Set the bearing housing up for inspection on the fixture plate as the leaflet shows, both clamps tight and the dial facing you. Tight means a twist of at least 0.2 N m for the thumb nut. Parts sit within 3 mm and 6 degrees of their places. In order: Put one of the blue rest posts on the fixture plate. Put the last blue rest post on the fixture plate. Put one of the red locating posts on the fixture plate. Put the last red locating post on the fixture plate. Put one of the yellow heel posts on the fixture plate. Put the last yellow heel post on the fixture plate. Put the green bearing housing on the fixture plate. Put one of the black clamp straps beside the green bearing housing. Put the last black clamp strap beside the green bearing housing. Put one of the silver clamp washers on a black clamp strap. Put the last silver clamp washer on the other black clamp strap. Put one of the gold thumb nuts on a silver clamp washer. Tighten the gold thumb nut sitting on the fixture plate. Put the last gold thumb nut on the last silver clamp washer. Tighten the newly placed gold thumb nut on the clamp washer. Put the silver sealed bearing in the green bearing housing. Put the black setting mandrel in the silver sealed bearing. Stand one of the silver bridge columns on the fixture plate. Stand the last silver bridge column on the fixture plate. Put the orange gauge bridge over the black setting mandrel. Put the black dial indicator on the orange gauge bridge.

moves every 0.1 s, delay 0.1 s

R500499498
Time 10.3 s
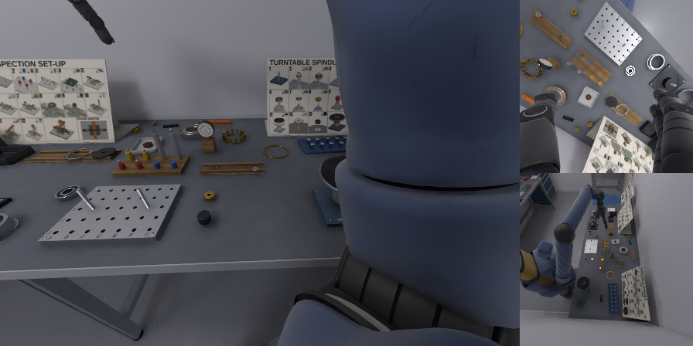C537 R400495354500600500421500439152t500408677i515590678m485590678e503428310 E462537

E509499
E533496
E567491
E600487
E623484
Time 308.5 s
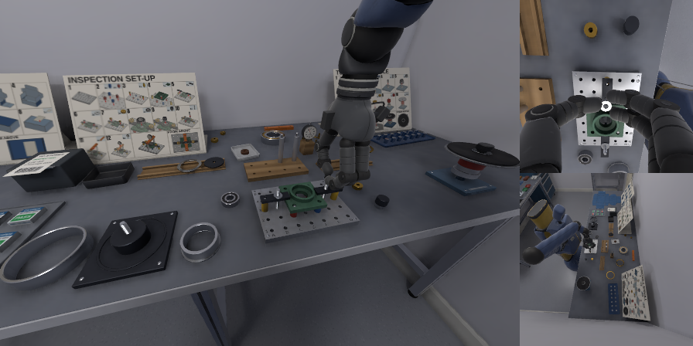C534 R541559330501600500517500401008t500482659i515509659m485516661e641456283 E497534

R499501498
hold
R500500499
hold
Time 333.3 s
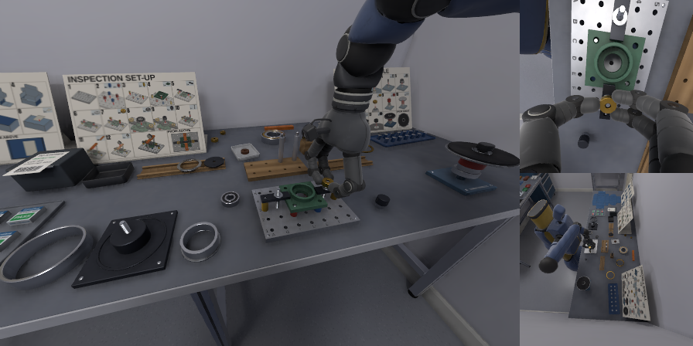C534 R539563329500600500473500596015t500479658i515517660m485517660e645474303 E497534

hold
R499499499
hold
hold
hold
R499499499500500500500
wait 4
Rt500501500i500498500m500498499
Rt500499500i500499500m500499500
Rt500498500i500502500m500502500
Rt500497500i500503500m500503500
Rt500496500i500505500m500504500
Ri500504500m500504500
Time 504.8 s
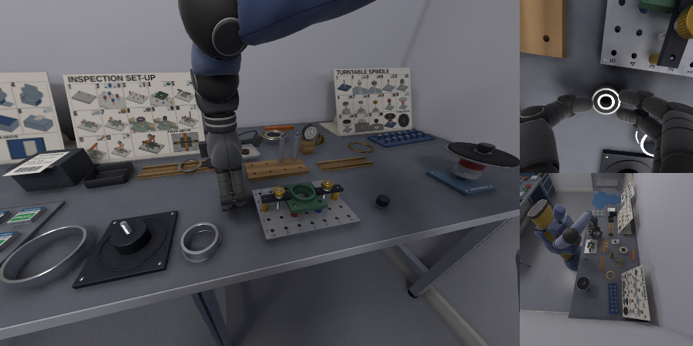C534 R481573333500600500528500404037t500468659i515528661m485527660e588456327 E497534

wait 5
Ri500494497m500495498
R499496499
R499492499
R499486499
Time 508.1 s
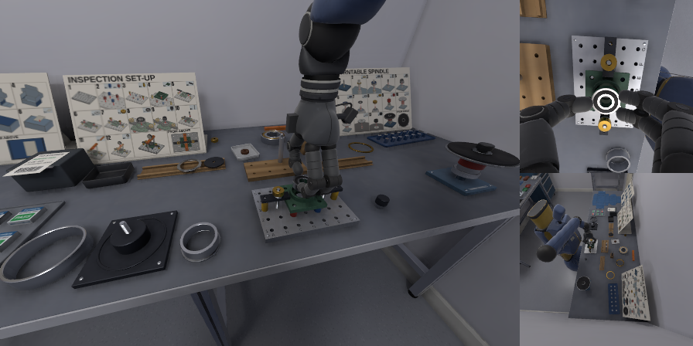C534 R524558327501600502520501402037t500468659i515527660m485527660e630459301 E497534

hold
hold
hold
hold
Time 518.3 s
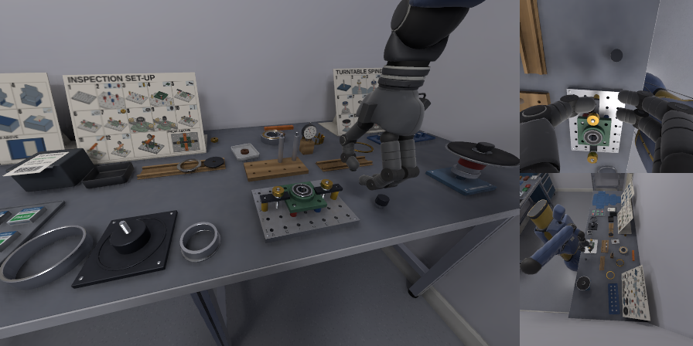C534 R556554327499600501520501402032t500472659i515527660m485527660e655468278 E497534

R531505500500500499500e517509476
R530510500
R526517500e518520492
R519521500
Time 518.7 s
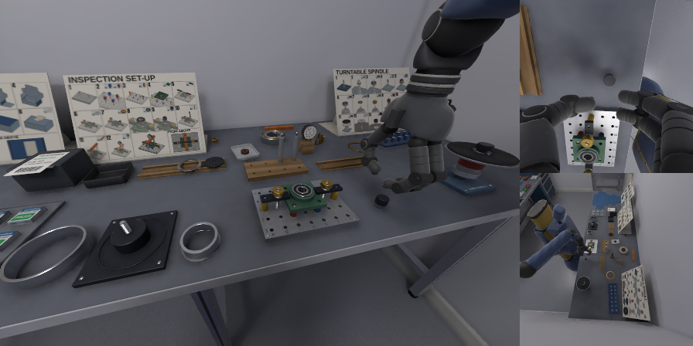C534 R570558327499600500520500402032t500472659i515527660m485527660e663474270 E497534

R511520499e510514499
R504517499
R500513499500500499500
R499510500
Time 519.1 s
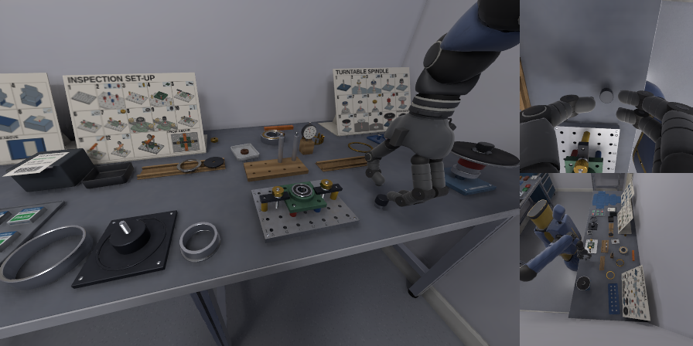C534 R574566327500600500520500402032t500472659i515527660m485527660e667479269 E497534

hold
hold
hold
R499499499
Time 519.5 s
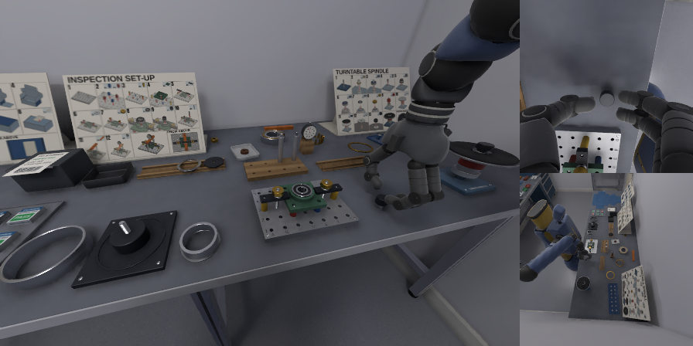C534 R574568327500600500520500402032t500472659i515527660m485527660e667480270 E497534

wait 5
R499503499
R499508499
R499510499
R499510499
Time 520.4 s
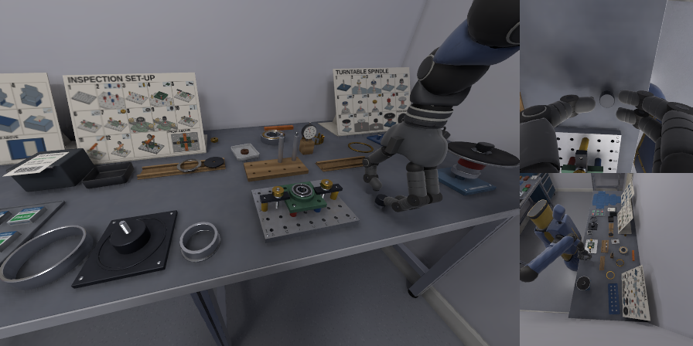C534 R574570327500600500520500402032t500472659i515527660m485527660e668481271 E497534

R499507498
R499505498e503504499
hold
hold
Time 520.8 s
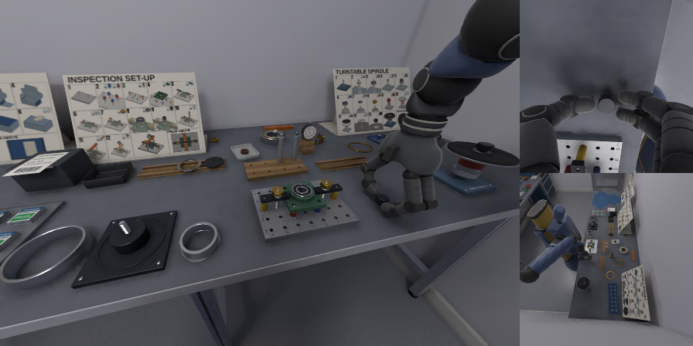C534 R574574327500600500520500402032t500472659i515527660m485527660e668482272 E497534

hold
R499499500
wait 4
Rt500504500i500496500m500497501
Rt500505500i500495500m500496501
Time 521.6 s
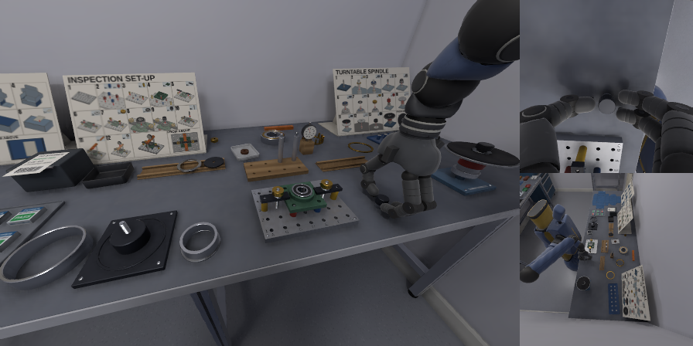C534 R574574327500600500520500402032t500472659i515527660m485527660e668482272 E497534

Rt500505500i500495500m500495500
Rt500503500i500495500m500495500
Rt500502500i500495500m500495500
Rt500503500i500495500m500495500
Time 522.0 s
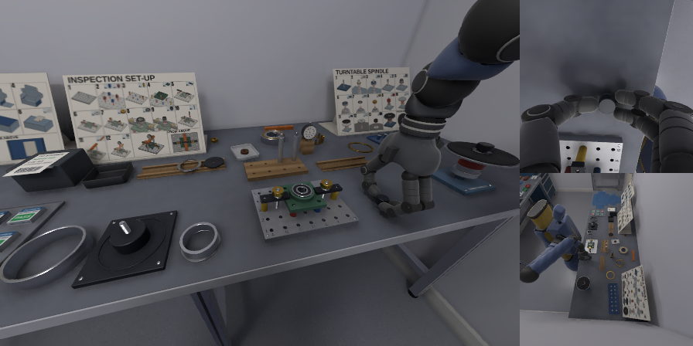C534 R574574327500600500520500402023t500477659i515522660m485523660e668482272 E497534

Rt500498500i500495500m500495500
Ri500495500m500495500
Rt500501499i500499499m500500499
Rt500504498i500499499m500500499
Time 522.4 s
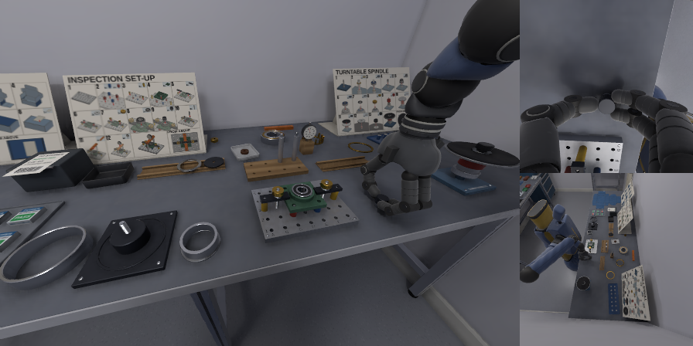C534 R574574327500600500520500402018t500476659i515516661m485517660e668482272 E497534

Rt500507497i500499498m500499498
Ri500497498m500497498
Rt500505498i500496498m500496498
R499498499t500504499i500495498
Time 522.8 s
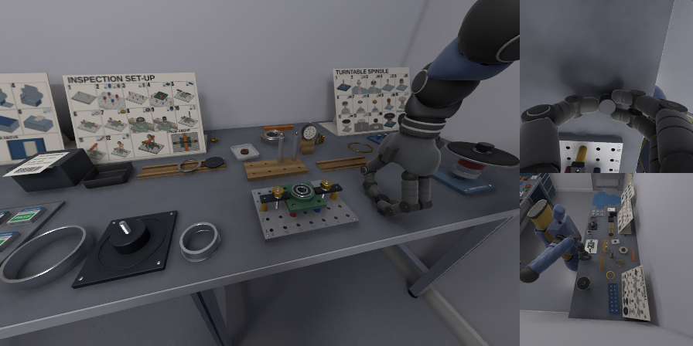C534 R574574327500600500520500402016t500479658i515517660m485517660e668482272 E497534

R499494499
R499489499
R499482499
R497477499
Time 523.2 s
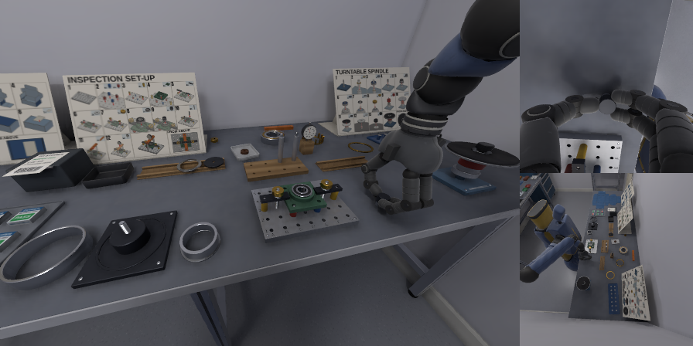C534 R574573327500600500520500402015t500479658i515517660m485517660e668482271 E497534

R491474499e492487495
R484474499
R478474500
R475476500
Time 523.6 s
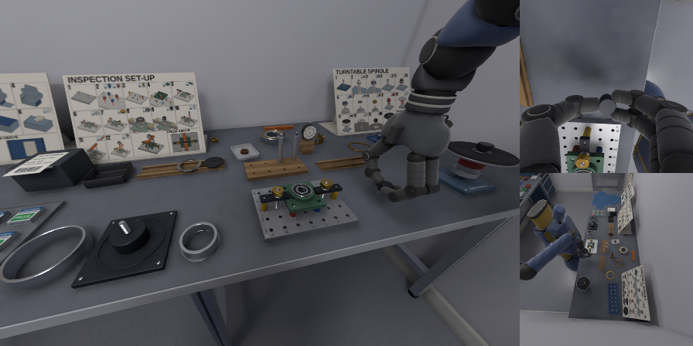C534 R571563327500600500520500402015t500479658i515517660m485517660e664476270 E497534

R473480500e482480505
R471483500
R469488499
R467494498499500501500e482487512
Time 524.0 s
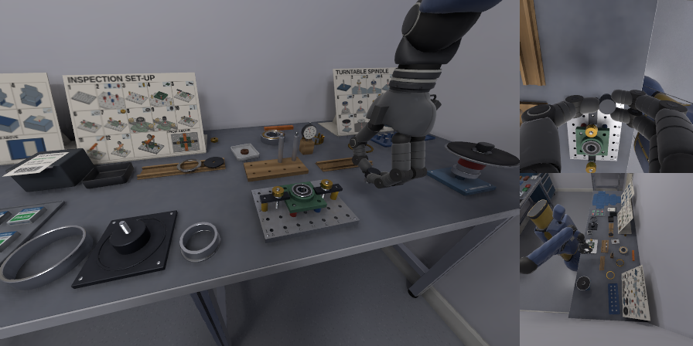C534 R560554328501600500520500402015t500479658i515517660m485517660e655466273 E497534

R466497498
R466497498
R466498499
R466499499e481490514
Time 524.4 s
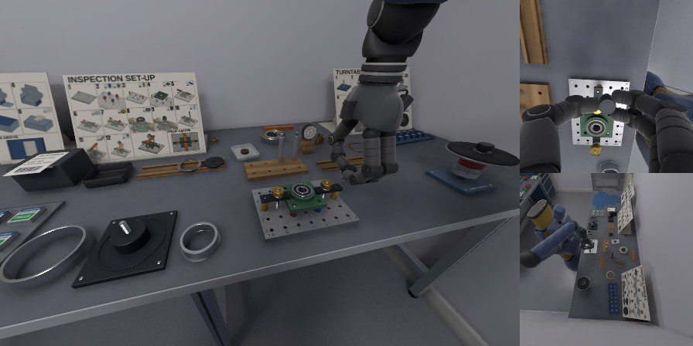C534 R548553327501600499520499402015t500479658i515517660m485517660e645459279 E497534

R467499498
R468499498
R469501498
R472504499e483496515
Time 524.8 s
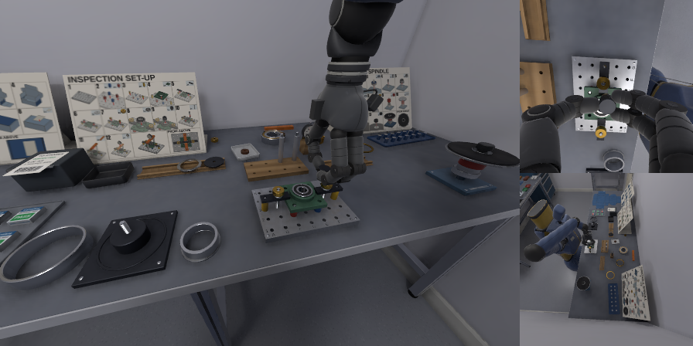C534 R532553327501600499520499402015t500479658i515517660m485517660e635453286 E497534

R481509499
R490513499
R497512499
R499508498
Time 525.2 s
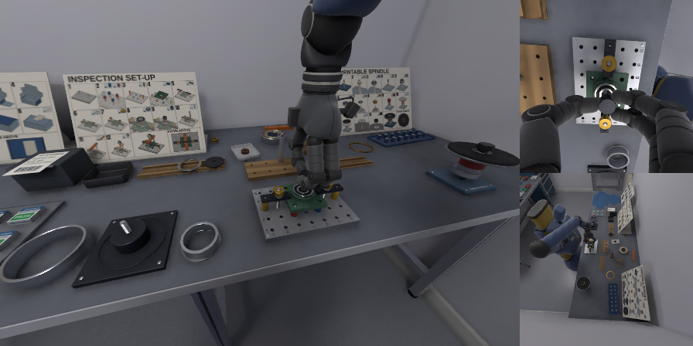C534 R524557327501600499520499402015t500479658i515517660m485517660e629452292 E497534

R499503498
R499500499
hold
hold
hold
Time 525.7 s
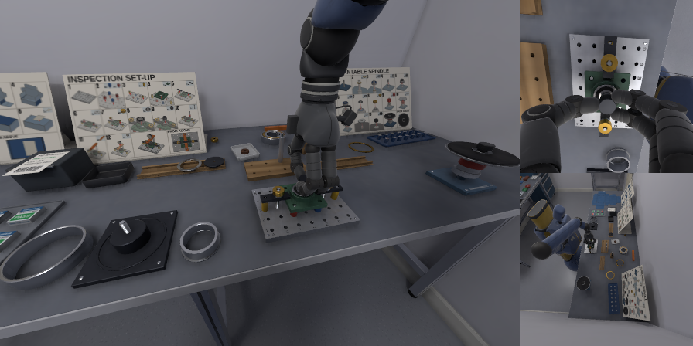C534 R524559327500600499520499402015t500479658i515517660m485517660e629453294 E497534

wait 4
R499499500496500499500
R499500501493499498500
R499500501i500495497
R499499500498500499500
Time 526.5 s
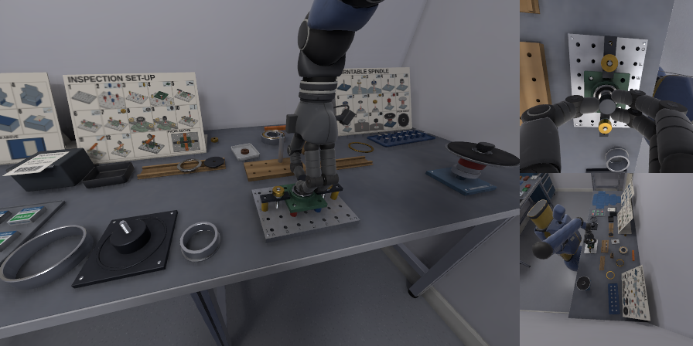C534 R524559327501600496520496402015t500479658i515517660m485517660e628453296 E497534

R500498498
hold
hold
hold
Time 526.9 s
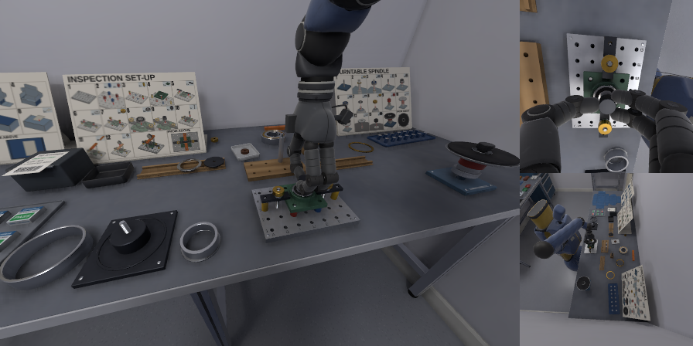C534 R524559327502600492520492402015t500479658i515517660m485517660e627453296 E497534

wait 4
R499499499
R499500499
R499501499e502501499
R500501499
R500501499
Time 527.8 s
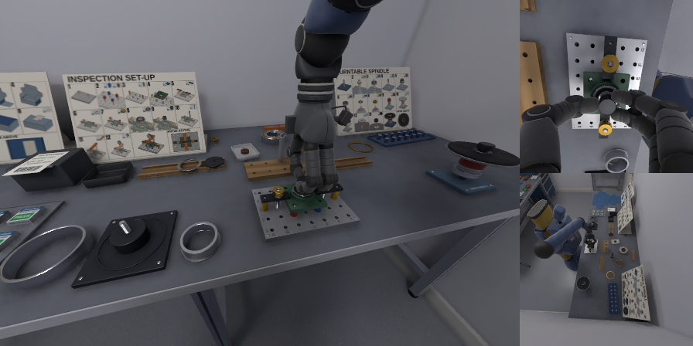C534 R524560327502600492520492402015t500479658i515517660m485517660e627453296 E497534

R499500500
R499501500t500503500i500494497
hold
R500501499
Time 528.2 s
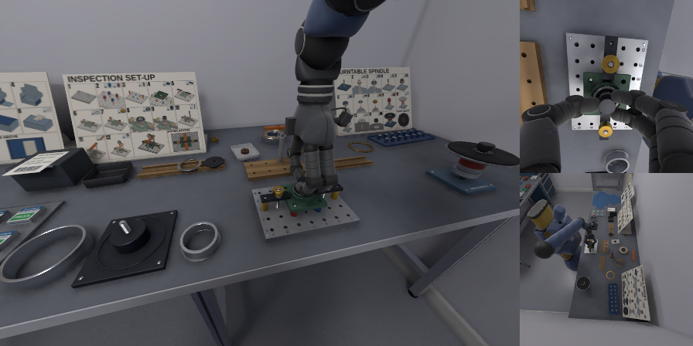C534 R524561327502600492520492402016t500479659i515516660m485517660e627453297 E497534

hold
R499501499
R498501498
R498502498
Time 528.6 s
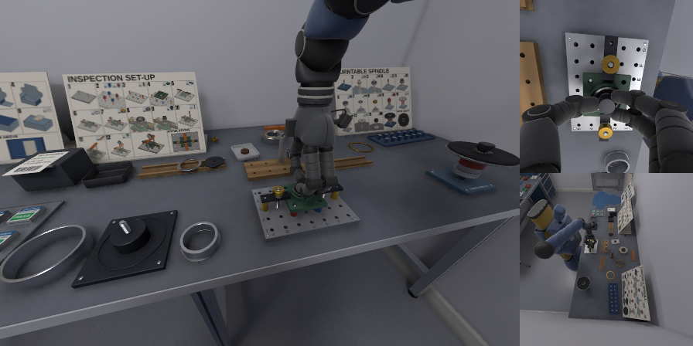C534 R524561327502600492520492402016t500478659i515516660m485517660e627454297 E497534

R499501499
R499501499
R499501499
hold
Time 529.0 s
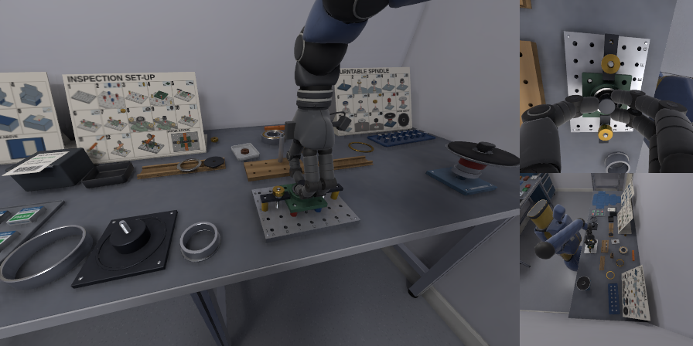C534 R524563327502600492520492402016t500478659i515516660m485517660e627454298 E497534

hold
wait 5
Rt500502499i500497498m500498499
Rt500501500i500499500m500499500
R499499499t500499500i500501500m500501500
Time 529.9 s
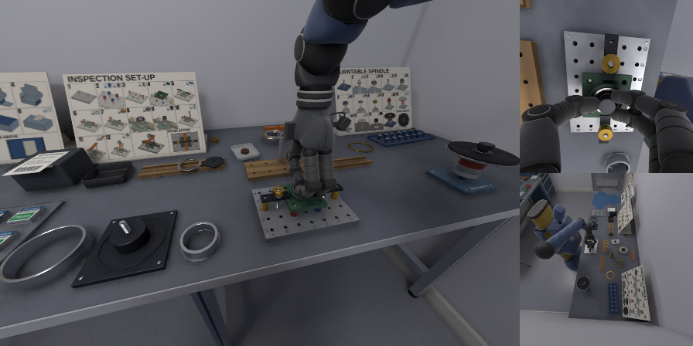C534 R524563327502600492520492402016t500479659i515516660m485517660e627454298 E497534

Rt500497500i500503500m500503500
Rt500496500i500504500m500504500
hold
Rt500497500
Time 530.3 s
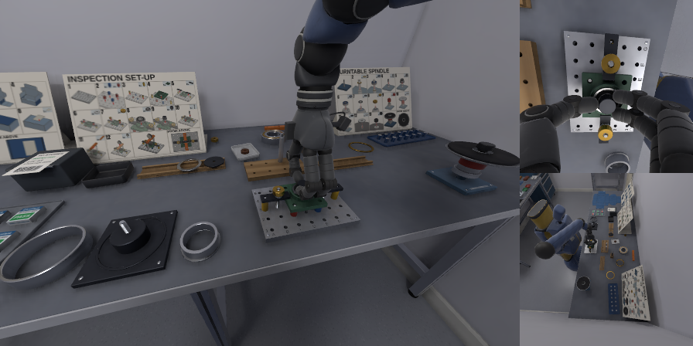C534 R524563327502600492520492402022t500476659i515520660m485520660e627454298 E497534

Rt500499500i500502500m500501500
R499498499t500497500i500506500m500506500
R499496499
R499493499
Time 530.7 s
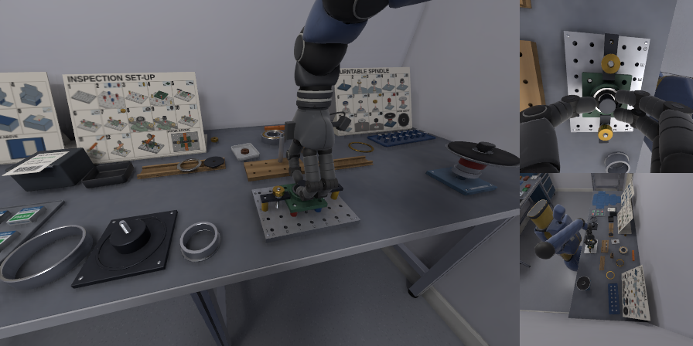C534 R524563327502600492520492402028t500473658i515524661m485524660e627454298 E497534

R499490499
R499486499e502495491
R499481500
R499478502501500500500t500495500i500506499m500505500
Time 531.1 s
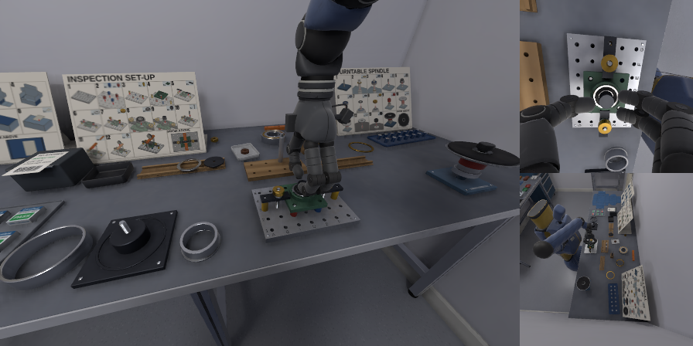C534 R524558327502600492520492402033t500472658i515526661m485527660e627453296 E497534

R498477506503500500500t500490505i500514508m500513509
R497478510504500501500t500487511i500514511m500514511
R497481513504500501500
R498485513504500500500t500495506i500504504m500504504e497494492
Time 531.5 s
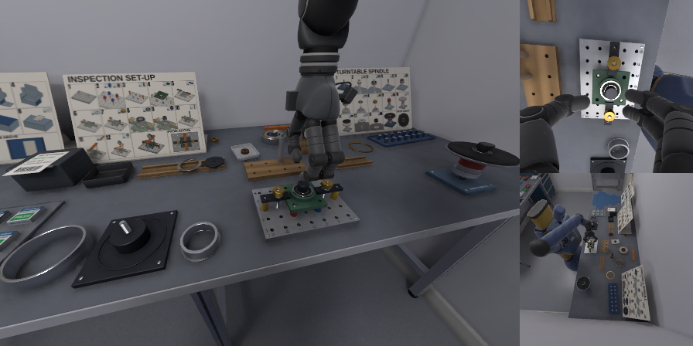C534 R523549331500600496521496402057t500460666i515540669m485540669e627450291 E497534

R498488511503500500500t500496504
R498491506t500495503i500501501
R499495503t500499500
R499498500
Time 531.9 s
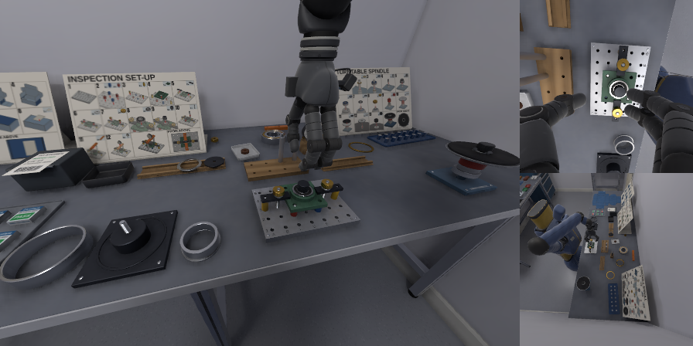C534 R523545335500600499521499402066t500454672i515543672m485542672e626448289 E497534

hold
hold
Rt500499501i500501501m500502501
Rt500489506i500510505m500511505
Rt500472509i500527508m500521508
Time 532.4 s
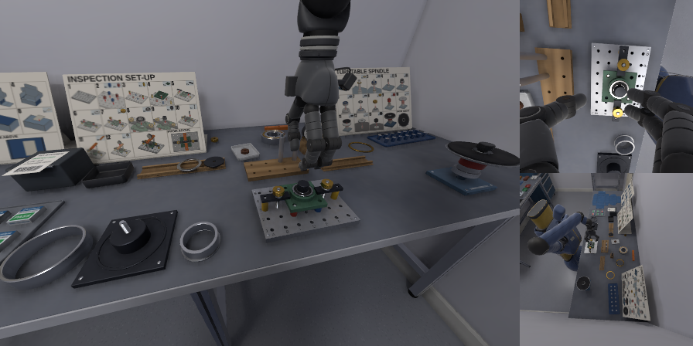C534 R523545335500600499521499402064t500456671i515543672m485542672e625448289 E497534

Rt500461506i500539506m500539506
Rt500467501i500536501m500537501
Ri500521498
Rt500491498i500508498
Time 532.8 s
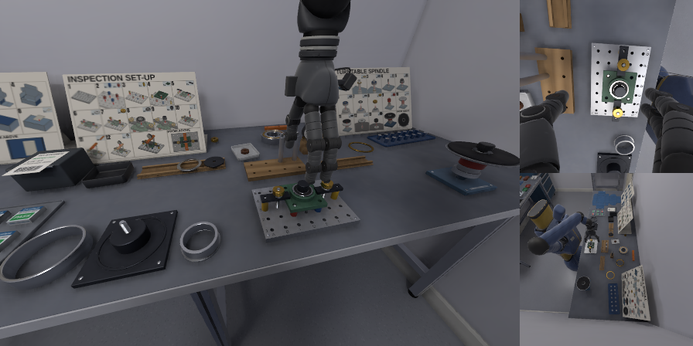C534 R523545335500600499521499402141t500418679i515582680m485580680e625448289 E497534

Rt500494498i500502499
Rt500496499
R499498501t500506500i500494500m500493500
R498496507t500513500i500488500m500488500
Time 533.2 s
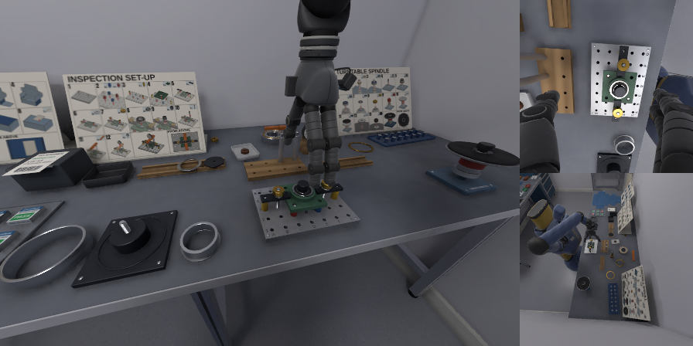C534 R523545335500600499521499402152t500407677i515590678m485590678e625448289 E497534

R498493513i500489500m500488500
R497491518t500509499i500490499m500489499
R496489521t500507500i500489500m500489500e488494504
R495489524t500507500i500489500m500489500
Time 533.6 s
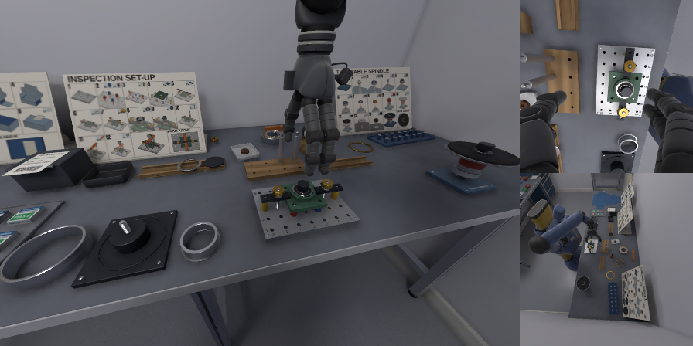C534 R523543340500600499520499402133t500421677i515577678m485575678e623447290 E497534

R495491524500500499500t500506500i500488500m500488500
R495494525t500507500i500489500m500488500
R494496526499500499500t500507500i500489500m500488500
R495498526t500508500i500488500m500488500e482498511
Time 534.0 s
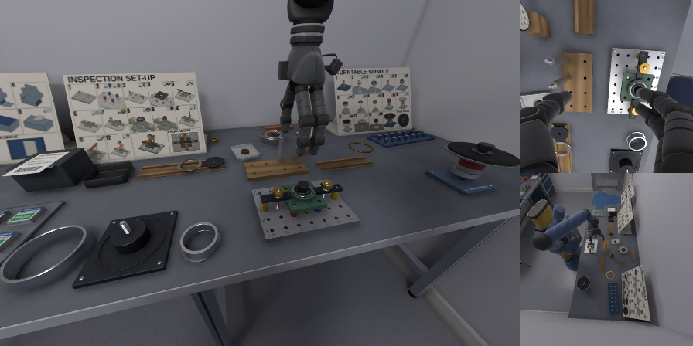C534 R521539351501600498521498402110t500429677i515562678m485561678e616445294 E497534

R495500526500501499500t500509500i500488500m500488500
R496499526500501499500t500509500i500488500m500488500
R495499526t500510500i500488500m500488500
R495500526500500500500t500510500i500488500m500488500
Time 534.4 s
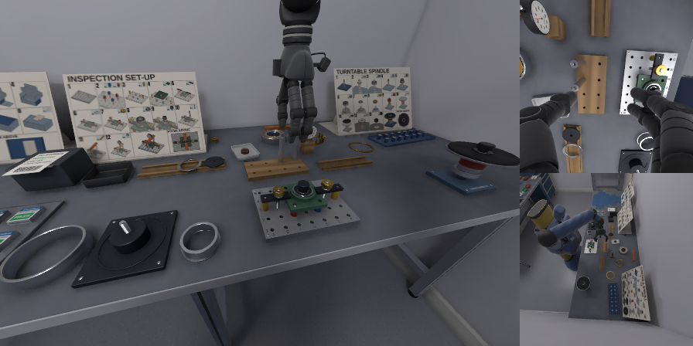C534 R520539363502600496520496402086t500440677i515549678m485547678e609444299 E497534

R495501525t500509500i500488500m500488500e484500511
R495503524t500511500i500488500m500488500
R496507520t500512500i500488500m500489500
R497516514t500512500i500494500m500495500
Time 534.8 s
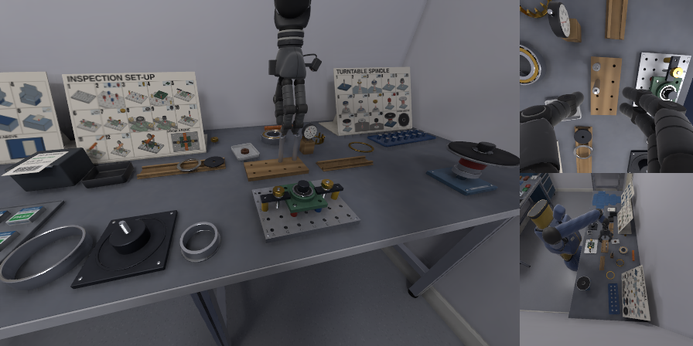C534 R518540374502600495520495402060t500451677i515534678m485533678e602444304 E497534

R498522507t500513500i500495500m500497500
R498524502t500513500
R498521500t500502499i500497499m500497499
R499518499t500503500i500499500m500499500
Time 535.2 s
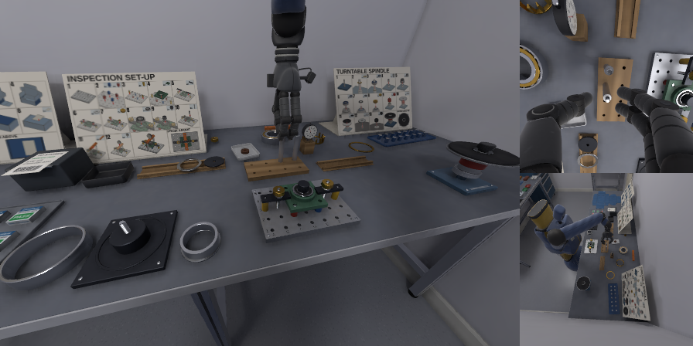C534 R518549378502600496520495402037t500467677i515527678m485527678e602448310 E497534

R499514499500500500500t500503500i500499500m500499500
R500510499t500507499i500497500m500497500e501504505
R500506500t500502500i500501500m500501500
Rt500501500i500501500m500501500
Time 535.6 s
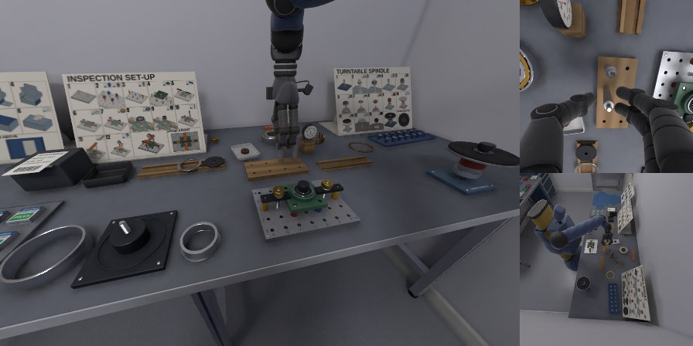C534 R517555378502600496520495402032t500471677i515525678m485525678e603451313 E497534

hold
R499499499
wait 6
Rt500505500i500495500m500495500
hold
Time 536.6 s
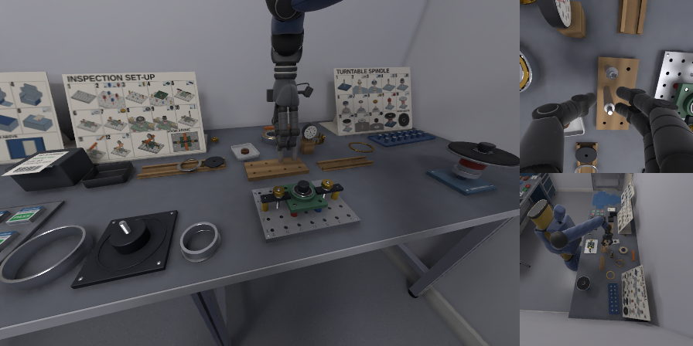C534 R518556378502600496520495402031t500473677i515526678m485526678e603451313 E497534

Rt500505500i500495500m500495500
Rt500505500i500495500m500495500
Rt500505500i500495500m500495500
Rt500505500i500495500m500495500
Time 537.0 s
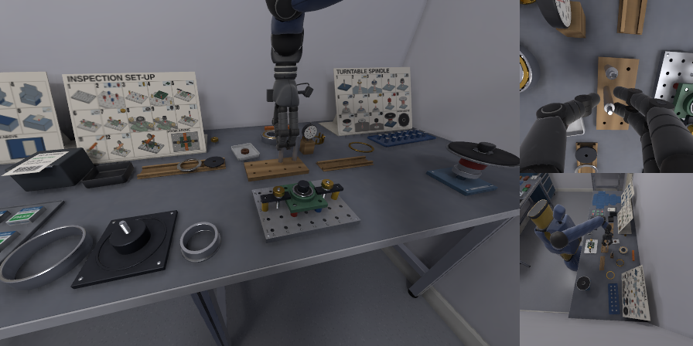C534 R518556378502600496520495402019t500478677i515520678m485520678e603451313 E497534

Rt500505500i500495500m500495500
Rt500505500i500495500m500495500
Rt500505500i500495500m500495500
Rt500502500i500495500m500495500
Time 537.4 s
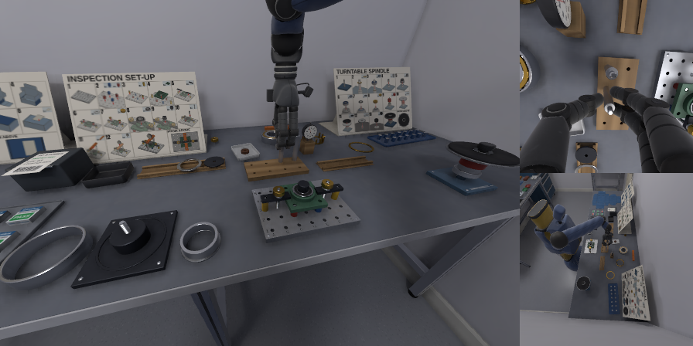C534 R518556378502600496520495402007t500485677i515514678m485515678e603451313 E497534

Rt500499500i500494500m500500499
Rt500504499i500498499m500498499
Rt500508497i500498498m500496498
hold
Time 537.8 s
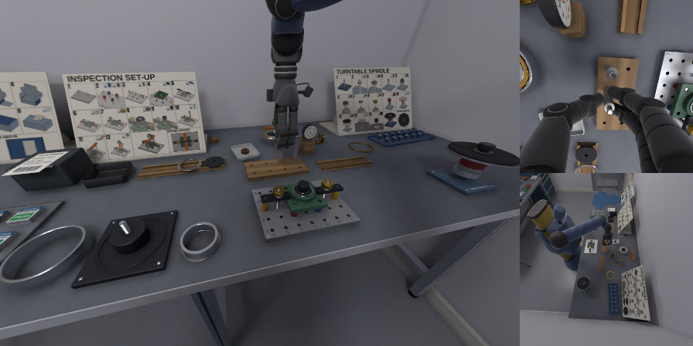C534 R518556378502600496520495402005t500485677i515510679m485513678e603451313 E497534

Ri500497498m500494498
R499498499
R499497499
R499496499i500497499
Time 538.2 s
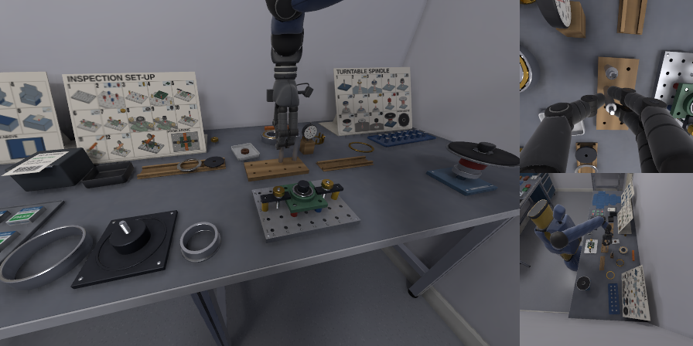C534 R518556378502600496520495402002t500487677i515511677m485513678e603451313 E497534

R499495499
R499494499t500506497
R499492498
R499490498i500497499m500493498
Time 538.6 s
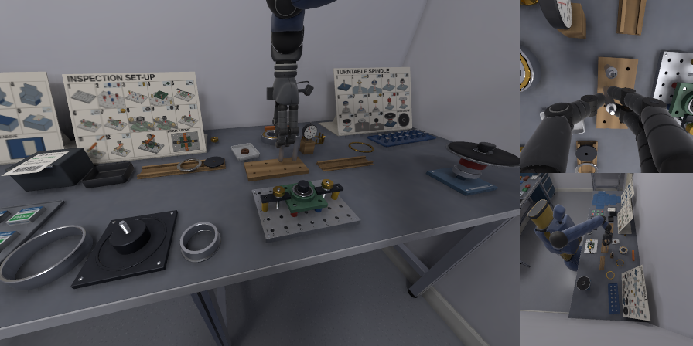C534 R518555378502600496520495402002t500487676i515510677m485513678e603451312 E497534

R499487499t500507497i500496499
R500483498t500508497m500492497
R500478492
R501476484
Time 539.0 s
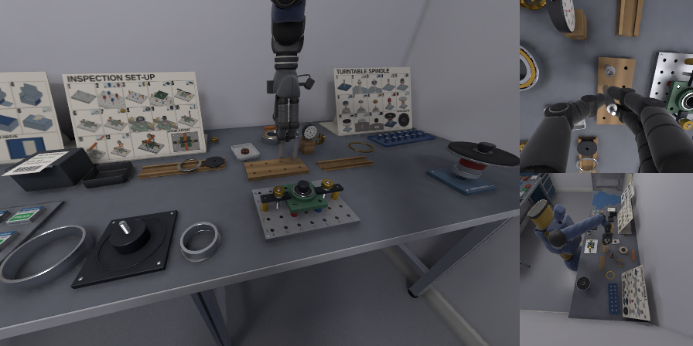C534 R518550378501600496520495402001t500488676i515510677m485513678e603449310 E497534

R503477477i500496498m500493497
R504479472e509490479
R503480471
R502480471
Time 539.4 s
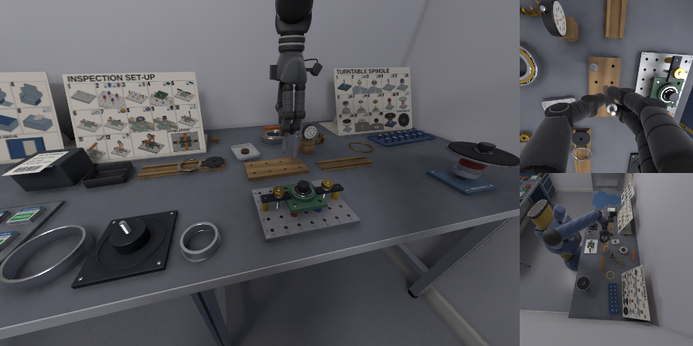C534 R519541369501600496520496402001t500488676i515509677m485513678e605445302 E497534

R503481471
R504483469
R504487467e512495480
R505491466
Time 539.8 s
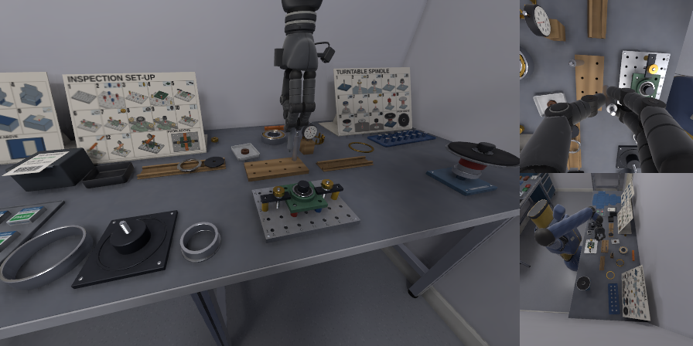C534 R521534357501600496520496402001t500488676i515509677m485513678e610442294 E497534

R505495466
R505499466
R504499465
R504499464499499499500e516502485
